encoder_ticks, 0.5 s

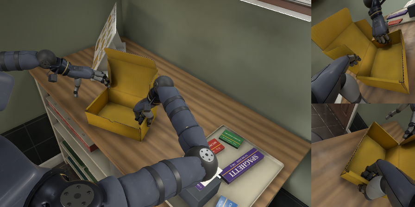R joints 76 36 -73 86 95 -79 -43, 551 -125 926, 1 -20 -98, 1 98 -20, 4, tips 15 37 123, 21 55 123, 4 57 123, -12 58 120, -28 59 109. L joints 95 56 -96 108 90 -37 2, 558 136 999, 15 -18 -97, -62 75 -24, 96, tips 15 24 116, 24 -119 116, 3 -117 118, -13 -119 114, -27 -113 96. Torso joints 657. Base. Camera -72 -450 1653, 69 31 -66, 44 -90 3
2915,2454,1222,3021,3127,1151,1559,4,15,37,123,21,55,123,4,57,123,-12,58,120,-28,59,109,3130,2687,960,3277,3077,1624,2076,96,15,24,116,24,-119,116,3,-117,118,-13,-119,114,-27,-113,96,657,0,0,2048

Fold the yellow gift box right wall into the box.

2908,2451,1216,3009,3126,1152,1552,0,19,67,108,20,43,118,4,53,122,-12,57,120,-28,59,109,3134,2603,946,3354,2682,1549,2594,96,15,24,116,21,-118,116,4,-118,118,-12,-120,113,-28,-115,94,655,0,0,2048
